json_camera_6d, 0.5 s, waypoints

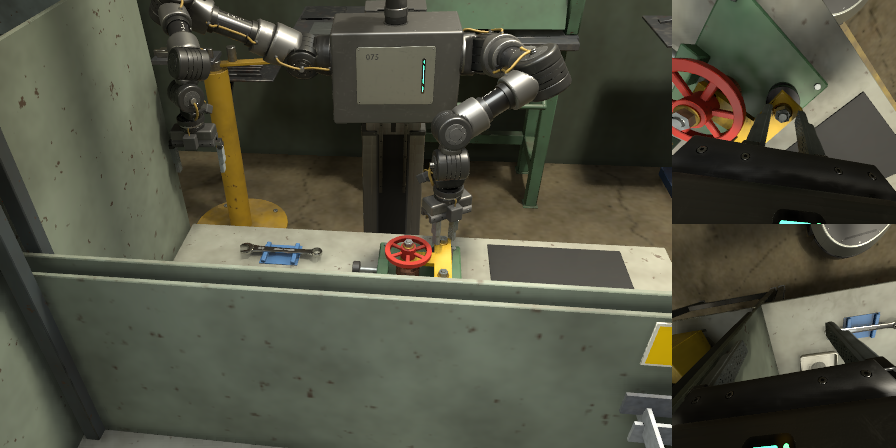R -364 -153 1588, 4 80 60, 100 1 -8, 110. L 265 32 1450, 4 80 60, 92 -26 28, 33. Camera 1019, -4 -80 -60
{"right": {"position": [-0.364, -0.153, 1.588], "rotation": [0.074, -0.602, 0.795, 0.996, 0.011, -0.085], "gripper": 0.110}, "left": {"position": [0.265, 0.032, 1.450], "rotation": [-0.384, -0.545, 0.746, 0.922, -0.262, 0.283], "gripper": 0.033}}

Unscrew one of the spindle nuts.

{"right": {"position": [-0.364, -0.154, 1.588], "rotation": [0.075, -0.602, 0.795, 0.996, 0.012, -0.085], "gripper": 0.110}, "left": {"position": [0.265, 0.031, 1.451], "rotation": [-0.369, -0.546, 0.752, 0.929, -0.250, 0.274], "gripper": 0.000}}
